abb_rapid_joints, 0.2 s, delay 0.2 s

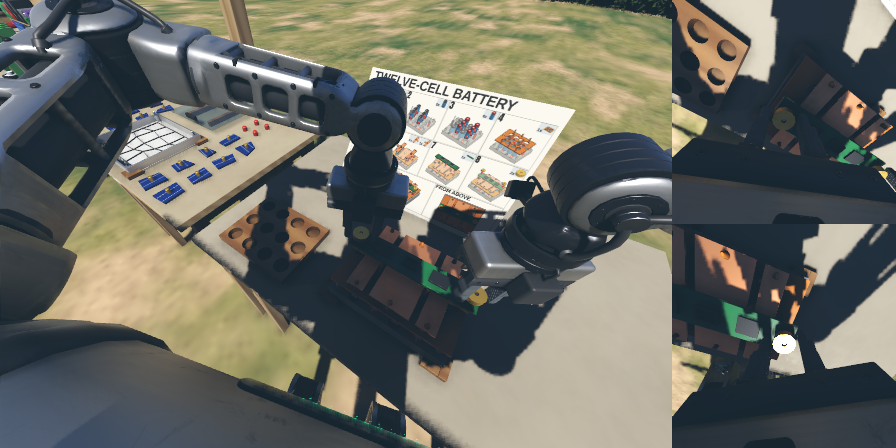R joints 106 46 -107 135 -85 79 72, 300 -141 124, 0 0 -100, 25 -97 0, 37. L joints 100 25 -101 113 96 -81 -91, 364 48 125, 0 0 -100, 5 -100 0, 37. Torso joints 429. Base. Head 16 50. Camera 114 22 447, 61 18 -77, 28 -96 0
T_ROB_R: MoveAbsJ [106.1,45.9,-106.7,134.5,-85.3,78.6,71.9], vmax, fine, tool0;
T_ROB_R: g_MoveTo 36.6;
T_ROB_L: MoveAbsJ [100.2,25.2,-100.6,112.6,95.9,-80.6,-91.0], vmax, fine, tool0;
T_ROB_L: g_MoveTo 37.0;
Set_torso [428.7];
Set_base [0.0,0.0,0.0];
Set_head [16.5,50.4];

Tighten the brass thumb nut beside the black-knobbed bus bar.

T_ROB_R: MoveAbsJ [105.2,46.2,-105.7,134.7,-85.9,79.3,24.1], vmax, fine, tool0;
T_ROB_L: MoveAbsJ [100.9,25.1,-101.3,112.6,96.7,-79.9,-43.6], vmax, fine, tool0;
Set_head [16.4,50.3];
